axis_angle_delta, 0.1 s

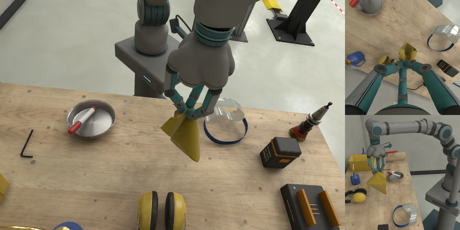R 369 493 275, 0 -1 -100, -71 70 -1, 2, tips 0 -9 180, 10 6 180, -10 7 179. Camera 666 662 654, -52 -36 -78, -70 70 15

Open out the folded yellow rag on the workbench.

position: -1.7 1.2 2.1; rotation: 0.24 0.06 -0.97 0.4; gripper: 2.4; thumb: 0.0 2.6 -1.7; index: -3.2 -1.9 -2.7; middle: 3.0 -1.8 -2.4
